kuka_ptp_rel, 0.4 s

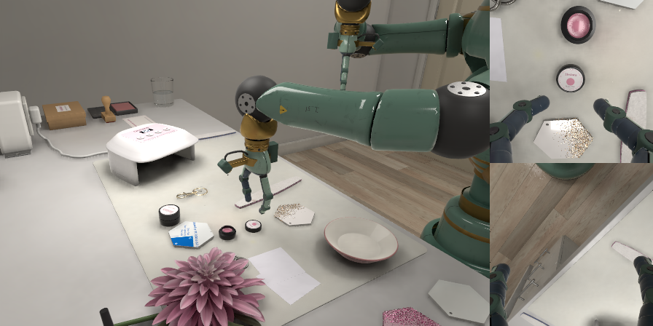R joints 89 14 -64 105 87 -115 -2, 357 18 196, 0 0 -100, 0 100 0, 83, tips 0 -49 96, 0 49 97. L joints 75 51 -68 73 75 -90 154, 479 309 50, 0 0 -100, 71 -70 0, 30, tips 0 21 96, 0 -20 97. Torso joints 279. Camera 380 802 350, 21 -89 -41, -97 -24 2

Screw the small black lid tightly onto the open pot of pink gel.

L: PTP_REL {A1 -2.95, A2 -1.32, A3 -0.32, A4 -2.77, A5 -1.25, A6 3.67, A7 -1.33}
